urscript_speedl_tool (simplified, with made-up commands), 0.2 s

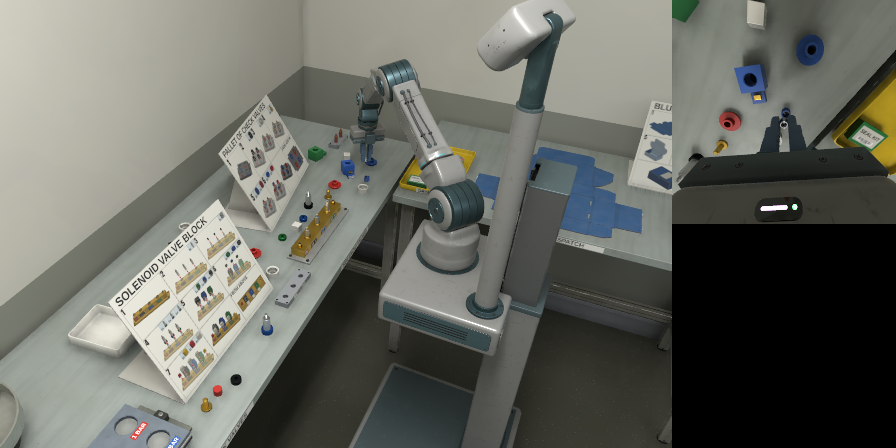R 119 1060 1804, 0 100 0, 97 0 25, 11. Base. Camera 1148, 1 60 80, 100 -1 0

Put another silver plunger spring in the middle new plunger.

speedl(in_tool([-0.179, -0.157, -0.142, 0.00, -0.02, 0.22]), a=5)
rq_move(255)
set_base([0.000, 0.000, 0.00])
